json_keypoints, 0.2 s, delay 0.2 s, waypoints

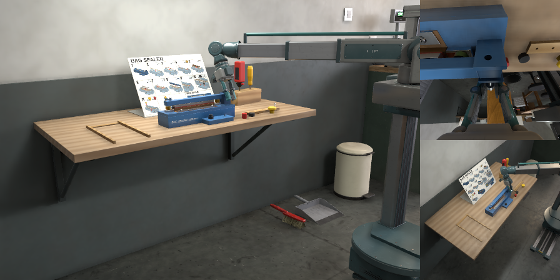R 579 -553 917, 0 45 -89, -100 0 0, 15. Base. Camera 1687 866 1227, -55 -79 -27, -82 58 -1
{"arm": {"points": [578.7, -607.0, 1023.8, 596.6, -552.9, 916.8, 561.4, -552.7, 916.8]}, "base": [0.0, 0.0, 0.000]}

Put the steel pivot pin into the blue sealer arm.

{"arm": {"points": [579.7, -612.7, 1023.8, 594.0, -558.5, 916.8, 566.0, -558.4, 916.8]}, "base": [0.6, 0.0, 0.000]}
